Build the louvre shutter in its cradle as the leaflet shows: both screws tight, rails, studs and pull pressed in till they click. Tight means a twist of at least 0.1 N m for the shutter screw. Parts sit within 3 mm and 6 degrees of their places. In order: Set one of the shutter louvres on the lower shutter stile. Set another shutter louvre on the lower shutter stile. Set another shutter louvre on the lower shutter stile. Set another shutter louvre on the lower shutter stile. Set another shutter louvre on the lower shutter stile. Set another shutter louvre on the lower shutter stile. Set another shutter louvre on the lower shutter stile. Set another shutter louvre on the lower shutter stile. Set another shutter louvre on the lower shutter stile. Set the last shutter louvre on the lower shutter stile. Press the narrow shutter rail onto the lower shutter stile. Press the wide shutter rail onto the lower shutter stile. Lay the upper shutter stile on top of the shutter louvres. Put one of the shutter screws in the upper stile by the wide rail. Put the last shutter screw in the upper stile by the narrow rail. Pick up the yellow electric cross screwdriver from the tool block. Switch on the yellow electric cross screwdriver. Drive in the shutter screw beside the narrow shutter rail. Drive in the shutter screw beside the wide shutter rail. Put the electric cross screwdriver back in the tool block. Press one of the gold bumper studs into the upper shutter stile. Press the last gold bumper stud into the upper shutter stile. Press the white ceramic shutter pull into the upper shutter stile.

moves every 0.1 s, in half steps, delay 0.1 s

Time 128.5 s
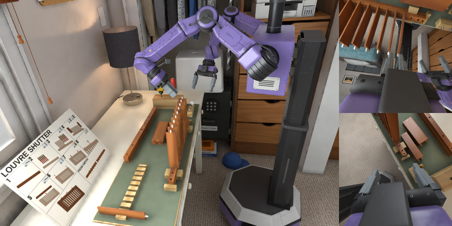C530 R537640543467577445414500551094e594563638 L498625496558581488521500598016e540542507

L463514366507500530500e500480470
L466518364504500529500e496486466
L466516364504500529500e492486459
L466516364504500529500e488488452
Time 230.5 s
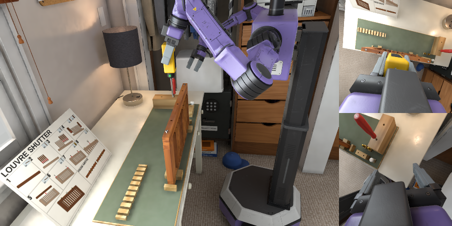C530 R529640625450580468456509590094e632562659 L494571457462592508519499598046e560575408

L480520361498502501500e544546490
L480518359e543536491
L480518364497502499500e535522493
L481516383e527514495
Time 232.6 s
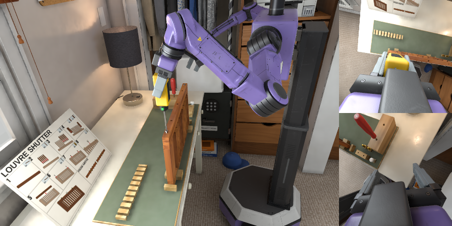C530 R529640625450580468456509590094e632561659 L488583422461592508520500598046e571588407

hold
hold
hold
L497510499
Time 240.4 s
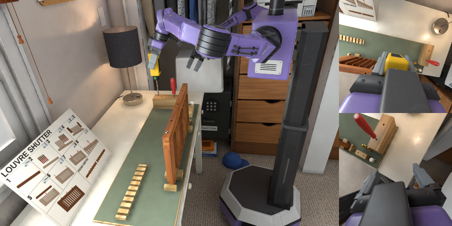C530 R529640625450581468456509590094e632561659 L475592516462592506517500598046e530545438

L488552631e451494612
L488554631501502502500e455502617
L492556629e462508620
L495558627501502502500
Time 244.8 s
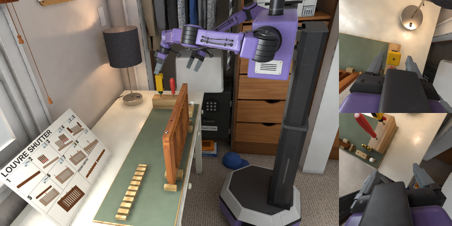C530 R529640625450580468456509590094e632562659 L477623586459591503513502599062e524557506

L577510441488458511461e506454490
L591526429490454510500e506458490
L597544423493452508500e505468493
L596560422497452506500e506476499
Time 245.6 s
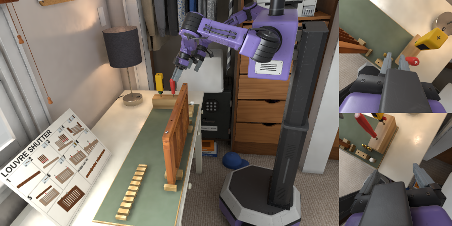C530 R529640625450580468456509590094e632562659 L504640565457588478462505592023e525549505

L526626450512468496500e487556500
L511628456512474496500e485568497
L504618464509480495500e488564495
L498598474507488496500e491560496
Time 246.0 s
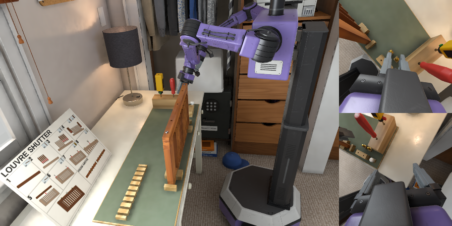C530 R529640625450580468456509590094e632562659 L507659558463590476448501586023e523559505

L498568483
L498536492502498499500
hold
hold
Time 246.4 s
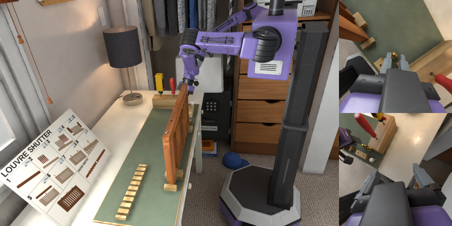C530 R529640625450580468456509590094e632562659 L506670555465591476445500583023e522565505

hold
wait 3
L498500501
hold
hold
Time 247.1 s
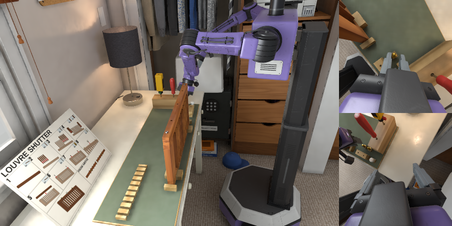C530 R529640625450580468456509590094e632562659 L506670555465591477445500583023e522565505

hold
L500516496
L499532494
L498542492
L495540496
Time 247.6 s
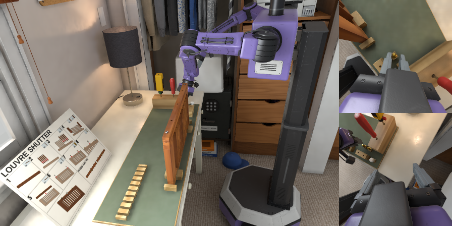C530 R529640625450580468456509590094e632562659 L506673555465591476445500583023e523567506

L495536496
L495530496e500526496
Re500504500 L496520497e500516496
Le499510494
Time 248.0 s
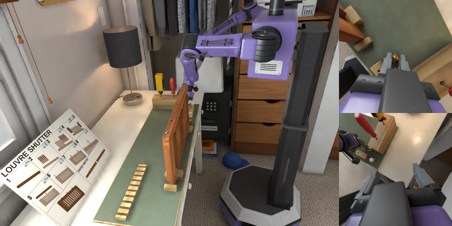C530 R529640625450580468456509590094e632561659 L505679554465591476445500583023e523571506

hold
L500500500500500500477
hold
hold
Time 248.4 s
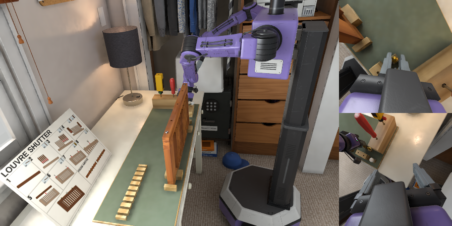C530 R529640625450580468456509590094e632561659 L505679554465591476445500583012e523572506

hold
L500496500
L500474500502498499500
L500446496501496497500
L498412488499484489500e487442471
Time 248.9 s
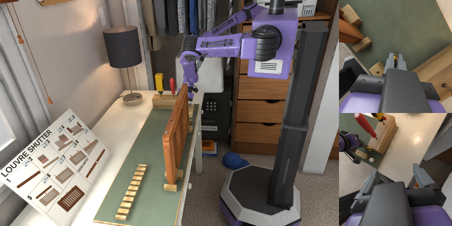C530 R529640625450580468456509590094e632561659 L505676554465591477444500583012e522569505

L493388474495474482500e486432460
L485376456492464477500e484430440
L476376438491458475500e487430437
L471384420490456476500e494426438
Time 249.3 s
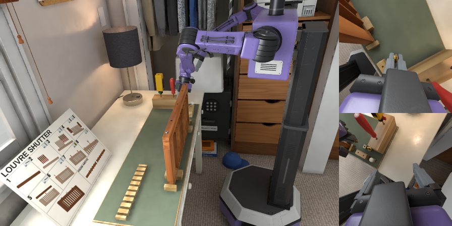C530 R529640625450580468456509590094e632562659 L503660549477593471434507574012e520557496

L466392410489454479500e505416450
L465402401486454482500e518406461
L464408394485452485500e527404474
L465414387484452488500e534406479
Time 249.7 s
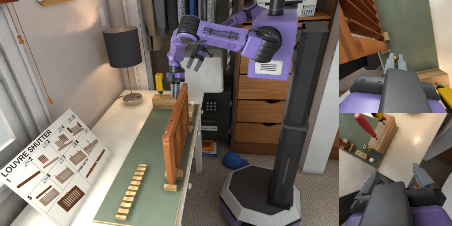C530 R529640625450580468456509590094e632562659 L498643534496592462418519554012e522543488

L468418381486452491500e539410484
L473424376486452496500e544414488
L480430373486452499500e547420491
L485434370488454502500e548428488
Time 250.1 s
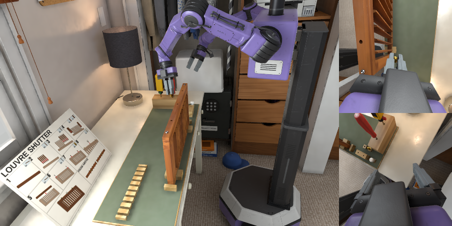C530 R529640625450580468456509590094e632562659 L493630515511589456408526529012e528528485

L492438366487454505500e547436486
L496444364488456507500e543444470
L501450361489458508500e540450469
L506458361491460509500e539456468
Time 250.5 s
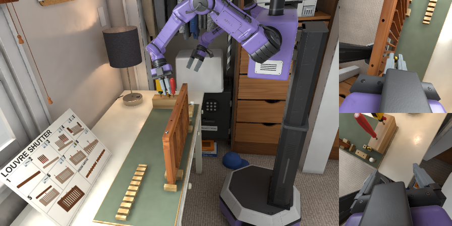C530 R529640625450580468456509590094e632562659 L492619491521587455403524500012e536518481

L509462359492460511500e540458465
L513468357493462513500e540464472
L513472357493462513500e535468472
L514480356494462514500e532474483
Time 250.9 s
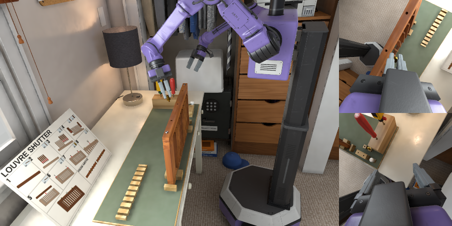C530 R529640625450580468456509590094e632562659 L493614470525587457404518480012e542512476

L515486358495460516500e525480491
L514498368497458520500e516488496
L511508385498458522500e509494491
L508516417500464521500e499500498
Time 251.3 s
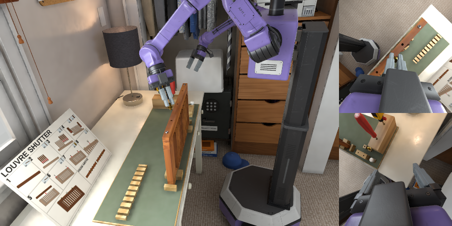C530 R529640625450580468456509590094e632562659 L496612448526588461409508458012e545509474

L505520450500472516500e494504510
L501514477499484512500e494504514
Le497502511
hold
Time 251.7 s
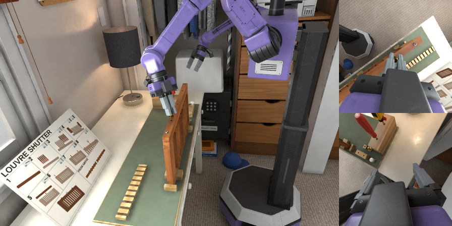C530 R529640625450580468456509590094e632562659 L496615439524590465417500445012e545510475

hold
hold
hold
hold
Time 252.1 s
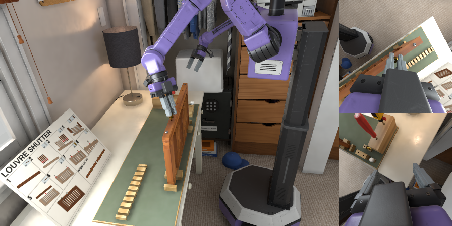C530 R529640625450580468456509590094e632562659 L496615439523591465417500445012e545510475

L501504502
L503508501
L503514501
L502518499
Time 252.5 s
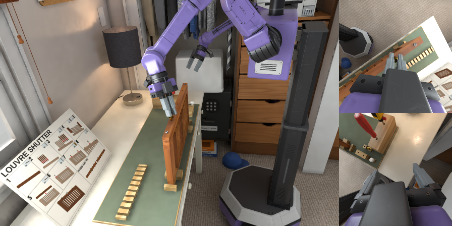C530 R529640625450580468456509590094e632562659 L497616439523591465417500445012e544510475

L500514500
hold
L500502500
hold
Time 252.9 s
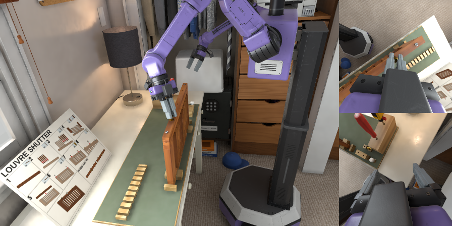C530 R529640625450580468456509590094e632562659 L497618439523591465417500445012e543511475

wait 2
L500506500
L500512500
L500514500
L500510500
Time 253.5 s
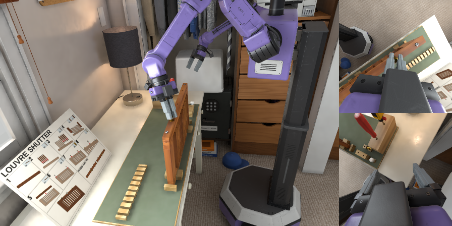C530 R529640625450580468456509590094e632562659 L497619439523591465417500445012e542512476

hold
hold
L500504500
L500498500
hold
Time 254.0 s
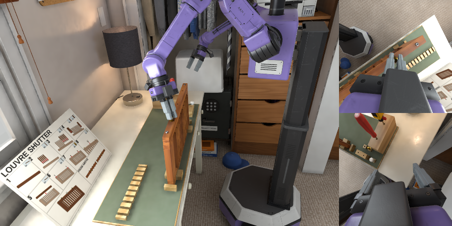C530 R529640625450580468456509590094e632562659 L497619439523591464417500445012e542512476

hold
hold
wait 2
L500502500
L500508500
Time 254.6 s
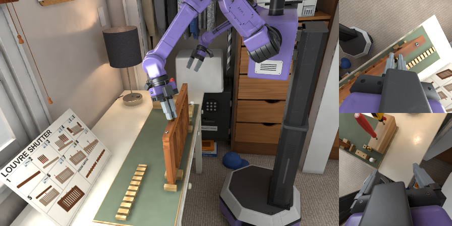C530 R529640625450580468456509590094e632562659 L497619439523591465417500445012e543512476

hold
hold
L500506500
L500502500502500499515
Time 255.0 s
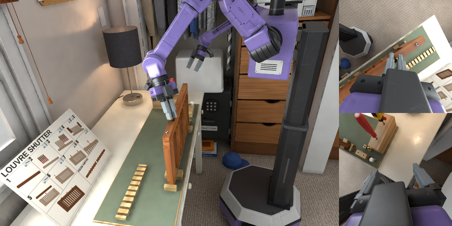C530 R529640625450580468456509590094e632562659 L497619439523591464417500445012e542512476

L500502500502500499512
hold
hold
L502494499
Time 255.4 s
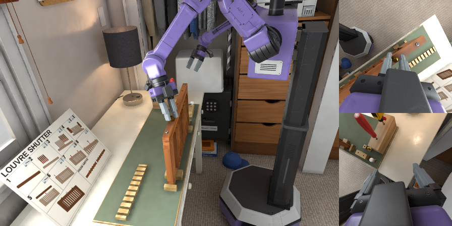C530 R529640625450580468456509590094e632562659 L497620439524591465417500445024e542512476

L502478499
L499460503499500503500
L491460516502496512500
L481470537503494523500
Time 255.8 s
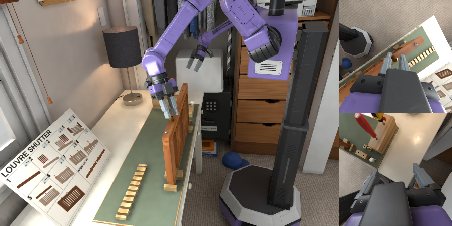C530 R529640625450580468456509590094e632562659 L496615440522591465417499445024e545509476

L470492571507496530500e528484544
L460508600505502531500e521492561
L459520624505508527500
L462526633505512522500
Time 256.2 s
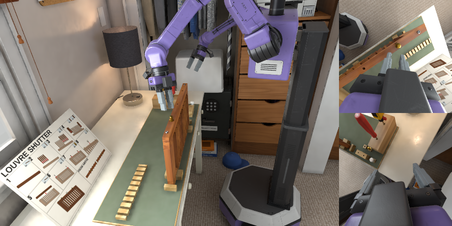C530 R529640625450580468456509590094e632562659 L491615454506595468418486444024e549508485

L472530635504514516500
L478530634505518513500
L486530636503520510500
L494528637504524507500e509516554
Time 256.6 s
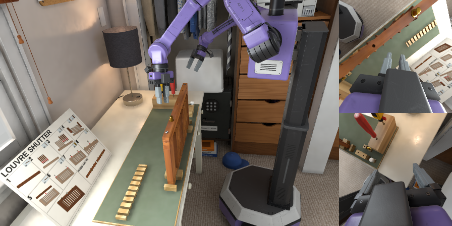C530 R529640625450580468456509590094e632562659 L486620476495595470415480452024e550510496

L501528638505526504500e509516552
L507528637504530503500e508516545
L515530635504532500500
L522532635505534497500e506518537
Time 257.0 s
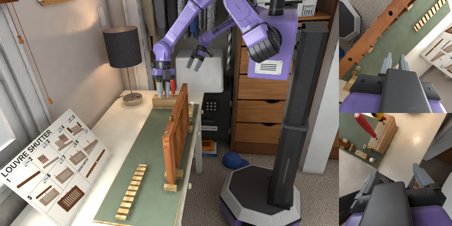C530 R529640625450580468456509590094e632562659 L487624499489595472408479466024e552513505

L530536633506536494500e502518533
L534538632505538493500e499520532
L541542628505540493500e497524533
L543548624506540490500
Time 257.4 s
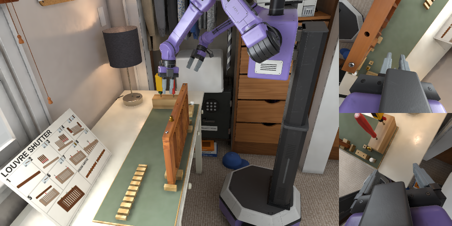C530 R529640625450580468456509590094e632562659 L493632524487597478402484488024e552516511

L549554621508540489500
L547560618509540486500
L548570612509540486500
L546578607508540485500e468560533
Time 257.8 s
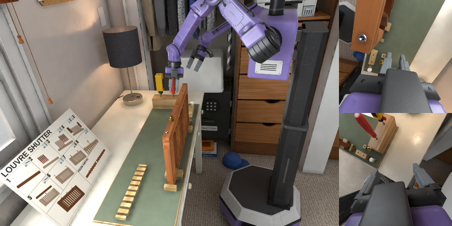C530 R529640625450580468456509590094e632562659 L501642543490598484401491510024e550523517

L542588600507538487500e461572530
L535596595507534487500e451584524
L526606583508530489500e449596520
L518610572508526489500
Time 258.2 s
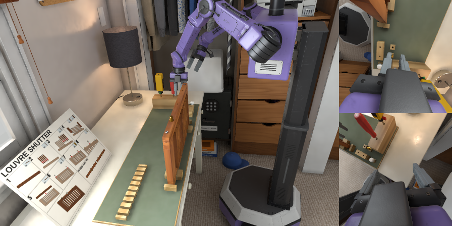C530 R529640625450580468456509590094e632562659 L506655557494599489404497527024e543536522

L512600552505520493500
L507582535504512495500e476578510
L502550517
L500524504502502499500
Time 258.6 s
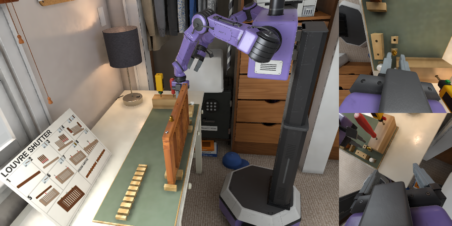C530 R529640625450580468456509590094e632562659 L508671565497600492407500536024e538550524

hold
hold
hold
hold
L500518500
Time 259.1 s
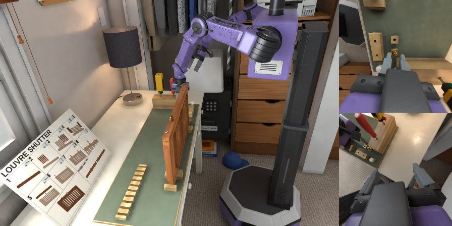C530 R529640625450580468456509590094e632562659 L508671565497600492407500536024e538551524

L502534499501502502500
L504544498
L504542498
L501536497
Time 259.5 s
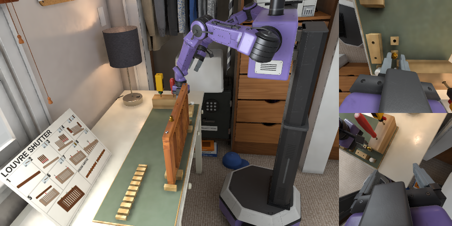C530 R529640625450580468456509590094e632562659 L508677565497600492407500537024e538556525

L501532497
L499520498
hold
hold
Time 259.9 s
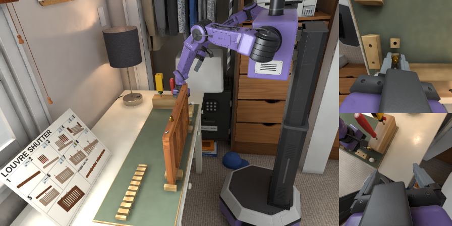C530 R529640625450580468456509590094e632562659 L508681564496600492407500537024e537559526

L500502500500500500476
hold
hold
hold
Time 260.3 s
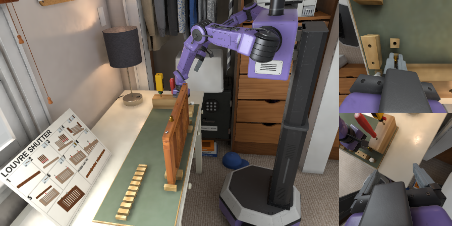C530 R529640625450580468456509590094e632562659 L508681564496600492407500537012e537559526

L500496500
L499476498
L500448496502502499500
L500414487504508498500
L500388475505514497500e493394452
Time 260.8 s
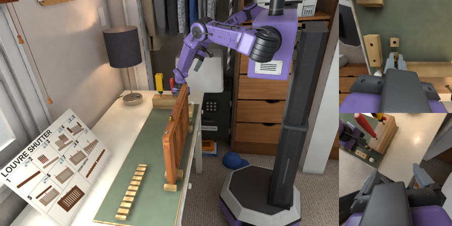C530 R529640625450580468456509590094e632562659 L508672563496600494408499539012e538553525

L497374461504516495500
L496370450504518495500
L491372444504516495500
L487374441504518495500
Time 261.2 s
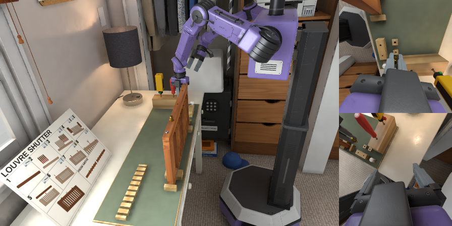C530 R529640625450580468456509590094e632562659 L507654556497600497412499547012e537534514

L483376439503516496500
L481378435504518498500e511420397
L479382427502518499500e513428393
L481388417502520499500e517436387
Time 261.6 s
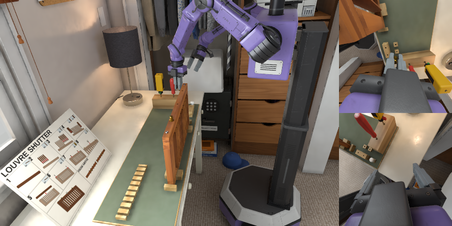C530 R529640625450580468456509590094e632562659 L504634546498600499417499555012e539520497

L485400404500522500500e525442385
L493412393500524500500e531450384
L503430383498526501500e537458383
L512446374496528502500e544466382
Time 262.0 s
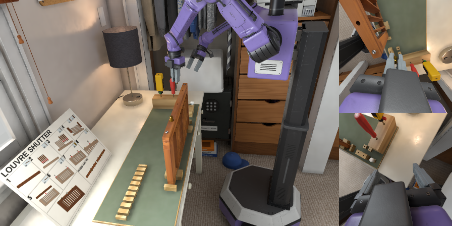C530 R529640625450580468456509590094e632562659 L502618530497600501424498565012e544510478

L522470371493534504500e546476390
L527488377491536505500e544484404
L524504405489534506500e533490435
L517508439491528505500
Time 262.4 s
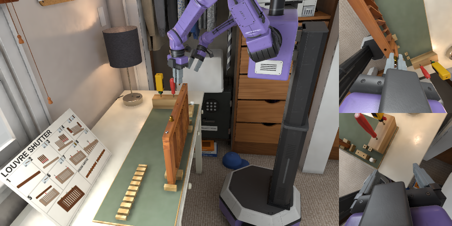C530 R529640625450580468456509590094e632562659 L506615510494600498438498579012e551507461

L509508470492518502500
hold
hold
hold
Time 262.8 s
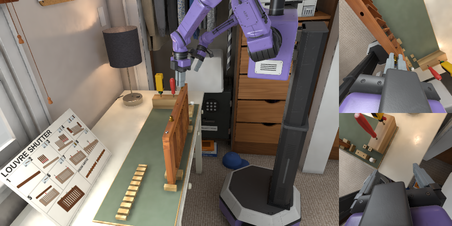C530 R529640625450580468456509590094e632562659 L507616506493600495445500583012e552507459

hold
hold
hold
L500504500
L502510499
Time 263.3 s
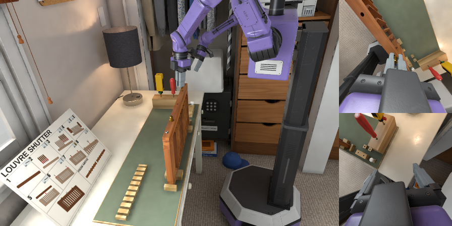C530 R529640625450580468456509590094e632562659 L507616506493600495445500583012e552507460

L504514498
L505514497
L504516498
L502518499
